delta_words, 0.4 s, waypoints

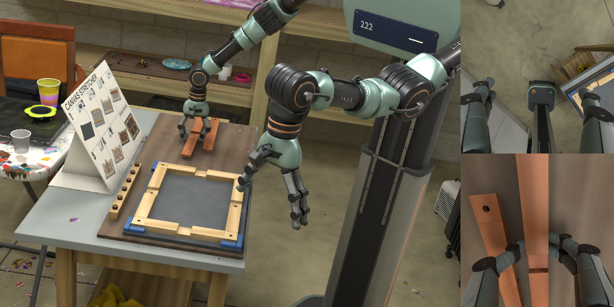R -23 861 1803, 0 100 0, -99 0 11, 29, tips 0 -24 145, 12 22 147, -12 22 147. L 148 552 909, 0 100 0, -72 0 70, 126, tips 0 75 145, 12 -74 147, -12 -74 147. Base. Camera 891, 6 45 89, 99 -13 0

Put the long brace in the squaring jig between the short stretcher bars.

R left 1 up 33 close 15t500532484i500474490m500475490 L right 0 tipaway 0 B500500500
